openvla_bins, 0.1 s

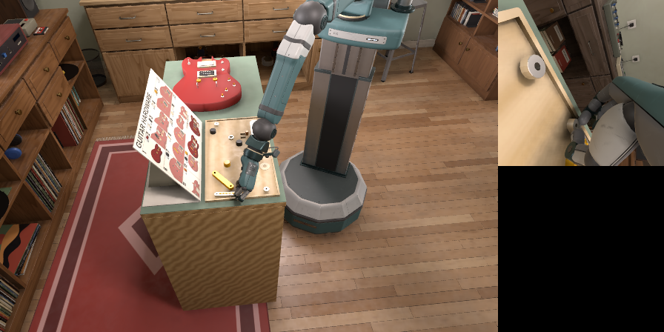R -43 94 1101, -49 59 63, -3 72 -69, 2, tips 17 34 106, 18 58 108, 6 44 66. Base. Camera 1728, -2 -69 -72

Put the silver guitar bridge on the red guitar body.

134 128 128 128 126 127 0 128 128 128 128 128 128 128 128 128 128 128 128
